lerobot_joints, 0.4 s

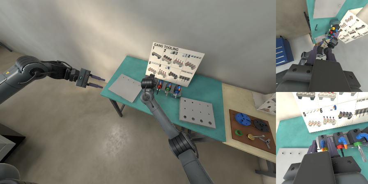R joints 43 -7 -50 68 38 -68 19, 703 24 1016, 76 -9 -64, -12 -99 -1, 37. L joints 71 83 -67 108 -51 36 -160, 480 309 1146, 26 -77 -58, 86 -8 50, 34. Torso joints 474. Base. Head 15 60. Camera 225 17 1591, 49 13 -86, 26 -97 0
{"right_j1.pos": 43.0, "right_j2.pos": -7.2, "right_j3.pos": -49.9, "right_j4.pos": 67.7, "right_j5.pos": 38.2, "right_j6.pos": -68.2, "right_j7.pos": 19.3, "right_grip.pos": 39, "left_j1.pos": 70.6, "left_j2.pos": 83.4, "left_j3.pos": -67.5, "left_j4.pos": 107.9, "left_j5.pos": -50.6, "left_j6.pos": 36.1, "left_j7.pos": -160.5, "left_grip.pos": 36, "t1.pos": 474.3, "forward.pos": 0.0, "left.pos": 0.0, "turn_left.pos": 0.0, "pan.pos": 14.9, "tilt.pos": 59.5}

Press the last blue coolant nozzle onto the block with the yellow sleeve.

{"right_j1.pos": 46.6, "right_j2.pos": 1.2, "right_j3.pos": -54.7, "right_j4.pos": 86.1, "right_j5.pos": 45.8, "right_j6.pos": -90.6, "right_j7.pos": 14.2, "right_grip.pos": 39, "left_j1.pos": 70.6, "left_j2.pos": 83.4, "left_j3.pos": -67.5, "left_j4.pos": 108.0, "left_j5.pos": -50.5, "left_j6.pos": 36.1, "left_j7.pos": -160.5, "left_grip.pos": 36, "t1.pos": 474.4, "forward.pos": 0.0, "left.pos": -0.1, "turn_left.pos": 0.0, "pan.pos": 14.9, "tilt.pos": 59.5}
